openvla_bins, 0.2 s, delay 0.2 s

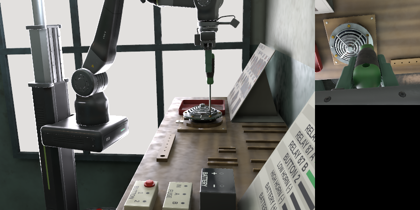R 172 -125 1183, 5 97 23, -16 23 -96, 31. Base. Camera 378, -4 -97 -23

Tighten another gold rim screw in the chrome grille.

129 128 129 131 210 148 50 128 128 128
